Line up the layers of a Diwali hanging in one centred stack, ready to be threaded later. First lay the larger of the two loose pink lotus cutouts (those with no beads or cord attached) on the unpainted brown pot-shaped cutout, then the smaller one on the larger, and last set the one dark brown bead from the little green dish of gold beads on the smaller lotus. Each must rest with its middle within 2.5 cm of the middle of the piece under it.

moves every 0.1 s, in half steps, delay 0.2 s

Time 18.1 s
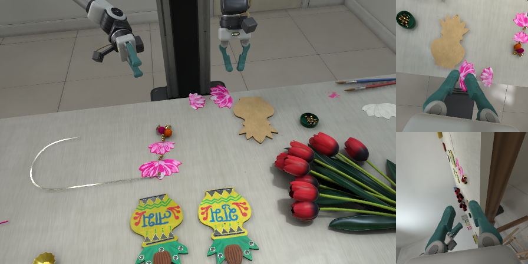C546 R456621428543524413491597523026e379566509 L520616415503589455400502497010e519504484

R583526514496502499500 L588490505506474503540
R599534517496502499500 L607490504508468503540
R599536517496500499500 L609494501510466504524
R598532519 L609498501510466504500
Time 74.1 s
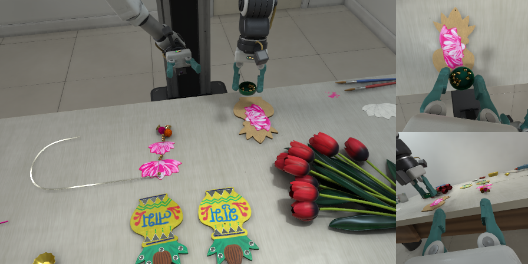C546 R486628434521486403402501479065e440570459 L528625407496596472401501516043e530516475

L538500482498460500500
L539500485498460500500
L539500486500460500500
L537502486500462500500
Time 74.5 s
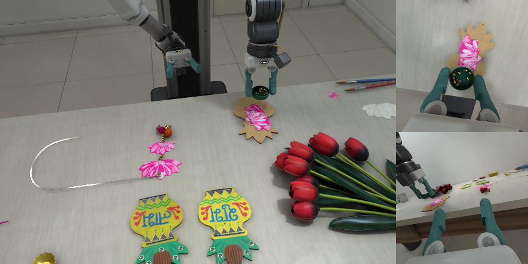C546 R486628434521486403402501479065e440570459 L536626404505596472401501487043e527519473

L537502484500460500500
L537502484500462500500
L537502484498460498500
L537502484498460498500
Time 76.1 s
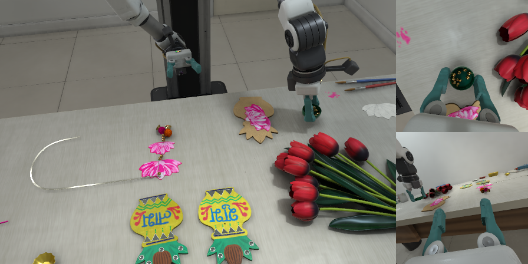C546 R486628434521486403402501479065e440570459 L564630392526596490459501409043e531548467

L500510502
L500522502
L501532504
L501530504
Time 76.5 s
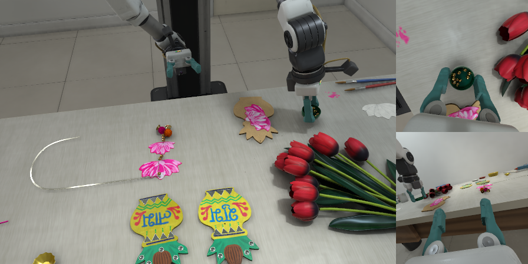C546 R486628434521486403402501479065e440570459 L564631391526596489459501409043e531549467

L501524504
L501514504500500500512
hold
hold
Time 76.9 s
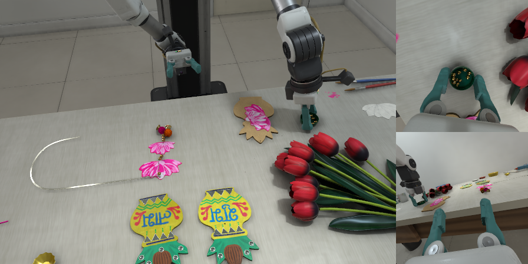C546 R486628434521486403402501479065e440570459 L564637392526596489459501409043e533555467

hold
hold
hold
hold
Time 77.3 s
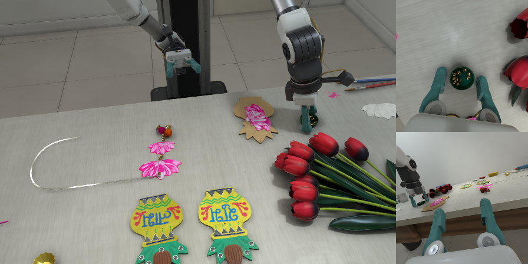C546 R486628434521486403402501479065e440570459 L564637392526596490459501409055e534556468

hold
hold
hold
L499478504
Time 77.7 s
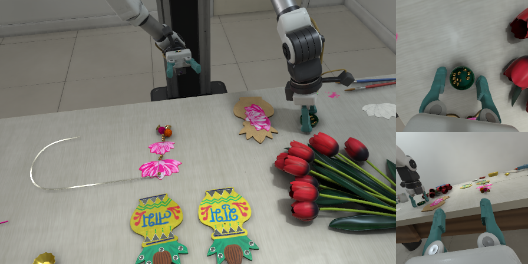C546 R486628434521486403402501479065e440570459 L564637392526596490459501409055e534556468

L497454506
L490430510
L486420522
L483416529e454414510
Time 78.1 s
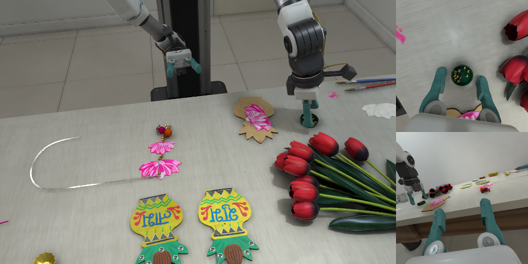C546 R486628434521486403402501479065e440570459 L564632392526596489459501409055e532551467

L485424530e463428514
L491450519
hold
L500496502
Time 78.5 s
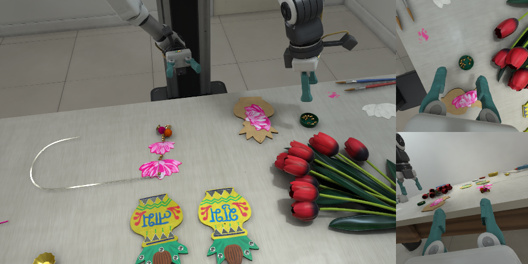C546 R486628434521486403402501479065e440570459 L561617397526596489459500409055e524533469

L500498502
hold
hold
hold
L493498531503514505500
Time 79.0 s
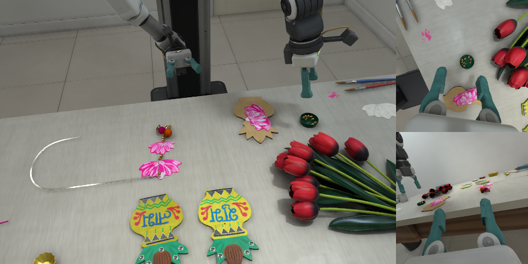C546 R486628434521486403402501479065e440570459 L561616398526596489459501409055e523531470

L485496562507528507500
L480494580507536509500
L480494580508536510500
L482494578508536510500
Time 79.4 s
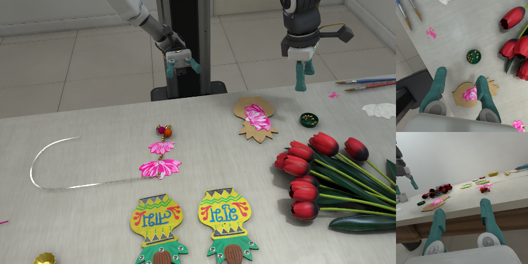C546 R486628434521486403402501479065e440570459 L559616405522597489448502415055e522524472

L484496578510536510500
L485496576510538512500
L485498575510538510500
L486502571511536508500
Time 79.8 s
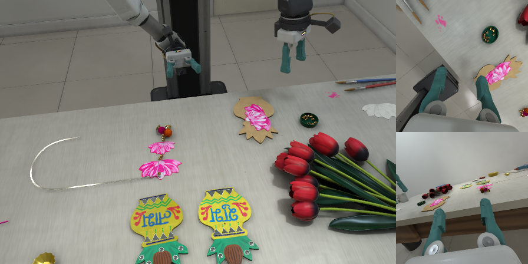C546 R486628434521486403402501479065e440570459 L556615421513599490428502431055e525511478

L484504566513536506500
L484506566515536507500
L484510570515534507500
L483512572515534507500
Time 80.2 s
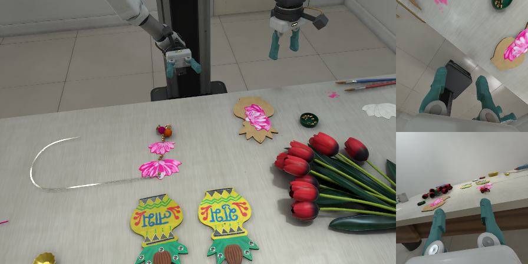C546 R486628434521486403402501479065e440570459 L553616434505600495412502452055e529504483

L481512572515536507500
L482512570515536505500
L483512564513534504500
L489506541510522504500
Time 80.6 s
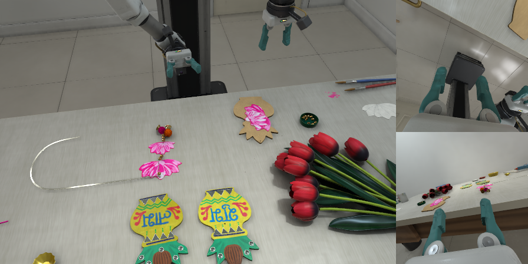C546 R486628434521486403402501479065e440570459 L549618448501600504403502476055e532500486

L495502517
hold
hold
hold
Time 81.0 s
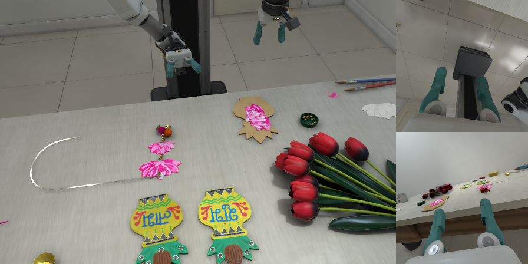C546 R486628434521486403402501479065e440570459 L547620455500600510401501489055e533499487

R466500498514500502500e454482498 L487522506498516500471
R432500494527500507500e406466502 L476544510496532501500
R414498493535500508500e393446506 L468556511496540501500
R416496495535500508500e411430507 L468556511496540499500
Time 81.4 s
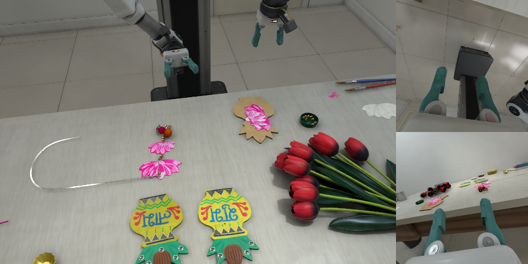C546 R482628434521492403402501479065e437569459 L546623456500600509400501496055e533500486

R421494496535498508500e434418509 L468556511496540499500
R426494495535500508500e445416513 L468556511496540501500
R434496495535502506500e457414515 L466554510496540501500
R442496496535504506500 L468554511496538501500
